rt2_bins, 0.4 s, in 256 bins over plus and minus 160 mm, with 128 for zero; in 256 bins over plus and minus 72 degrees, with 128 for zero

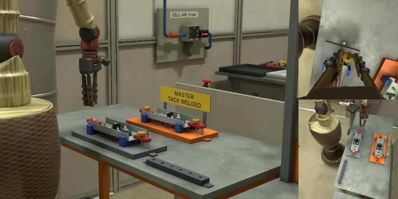R 414 221 127, 1 1 -100, 84 54 1, 29. Base. Camera -264 -1592 530, 45 87 -20, 89 -46 0

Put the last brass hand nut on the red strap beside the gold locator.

0 122 93 110 128 128 129 215 128 128 128
